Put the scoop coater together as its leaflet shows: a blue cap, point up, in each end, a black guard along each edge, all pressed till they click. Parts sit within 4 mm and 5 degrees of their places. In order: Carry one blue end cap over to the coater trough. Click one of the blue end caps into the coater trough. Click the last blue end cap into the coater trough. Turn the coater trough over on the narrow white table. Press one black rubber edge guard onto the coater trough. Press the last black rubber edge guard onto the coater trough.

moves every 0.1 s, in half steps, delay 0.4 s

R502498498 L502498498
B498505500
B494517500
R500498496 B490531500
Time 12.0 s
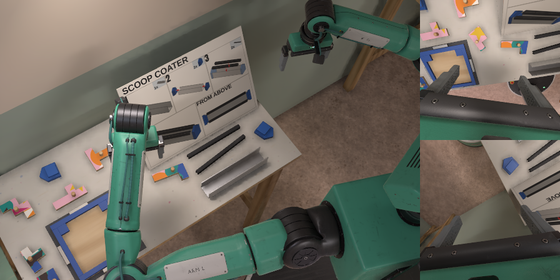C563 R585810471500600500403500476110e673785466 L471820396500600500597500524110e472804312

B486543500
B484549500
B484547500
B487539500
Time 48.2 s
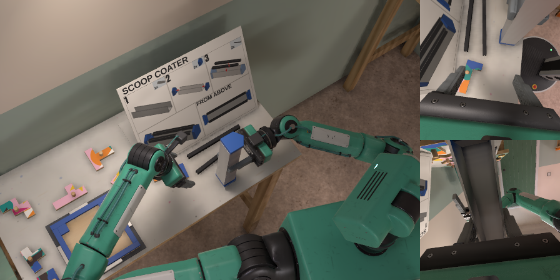C563 R530837403417500445555500417044e666856429 L502843399542587526553500415090e444799299

Re500446530
Re498448526
R504492498
R504486500498502500500e501480508
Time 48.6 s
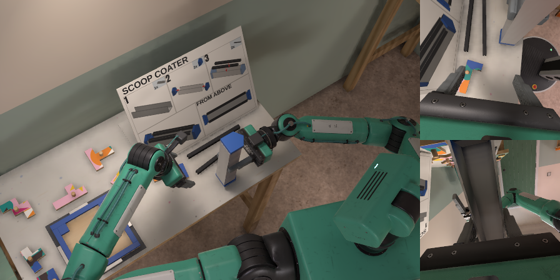C563 R530837403417500445555500417044e668842438 L502843399542587526553500415090e444799299

R504478500496504498500e503480508 L502498498
R504472502494508496500 L500496496
R504474504490514495500
R502482504485518491500 L500496496
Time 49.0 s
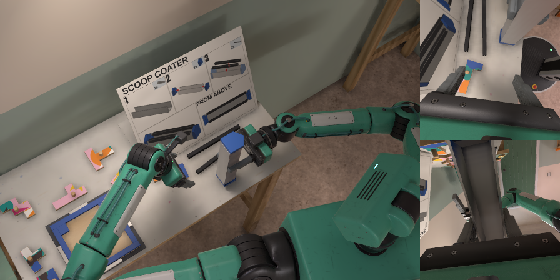C563 R530836403417500445555500417044e669834442 L502843399542587526553500415090e444799299

R502492504483520489500
R502498506481522487500 L500498498
R503500508481524487500 L500498496
R503502508481524487500 L500498496
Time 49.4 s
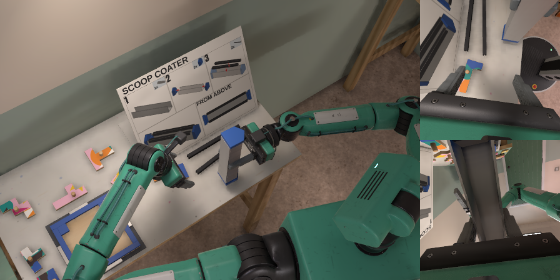C563 R530831404412500452548492413044e671829444 L501842399542587526553500415090e445800298

R504504506481524487500 L500496496
R504502506481524487500 L500496496
R504502506481522485500 L500496496
R504502506481522485500 L500496496
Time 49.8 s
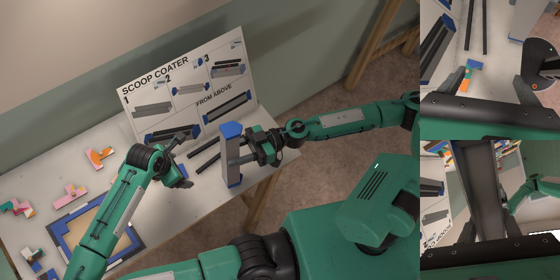C563 R530831406405503468530475408044e673824446 L501842399542587526553500415090e445801298

R504504506481524487500 L500498496
R504506506481524487500e485476507 L500498496
R505504508481524487500
R506502506481524487500 L500496496
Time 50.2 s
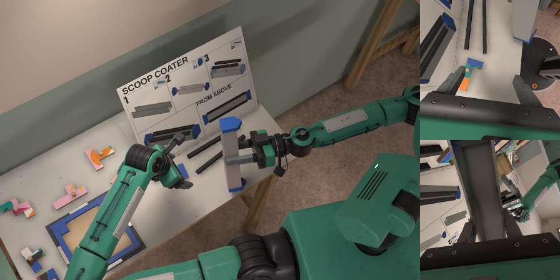C563 R531833408402510484510458410044e672817447 L500842398542587526553500415090e445802297

R506504506481524487500
R506504506481522487500
R507504507481522485500 L500496498
R506504506481524485500 L500496496
